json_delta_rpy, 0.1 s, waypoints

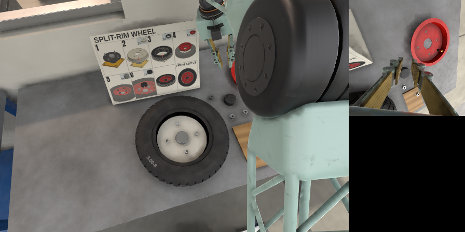R 799 -517 950, -27 -28 -92, -57 -72 39, 28. Base. Camera 450 -39 1575, 35 -23 -91, -52 -85 1

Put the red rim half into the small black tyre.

{"arm": {"position": {"x": 26.0, "y": -70.4, "z": -52.3}, "rotation": {"roll": -3.1, "pitch": 0.2, "yaw": -6.0}}, "base": {"forward": -0.1, "left": -0.1, "turn_left": 0.0}}
